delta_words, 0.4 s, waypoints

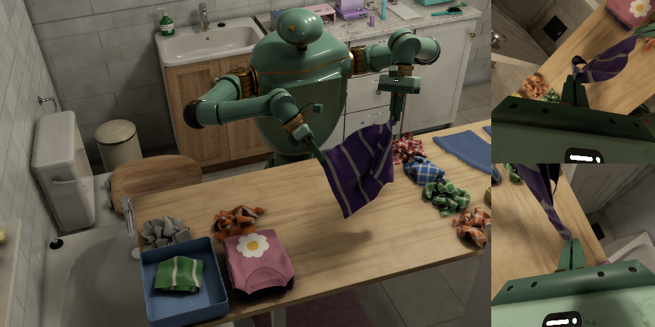R 163 959 1230, 55 74 -39, -5 -44 -90, 2. L 382 846 1263, -13 89 -44, -74 21 64, 2. Base. Camera 1243, -4 62 79, 100 7 0

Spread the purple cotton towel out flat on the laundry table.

R left 17 up 12 near 16 tipnear 4 cw 3 tipleft 8 open 1 L left 1 down 19 near 13 tipaway 7 ccw 13 tipleft 9 open 1 B500500500
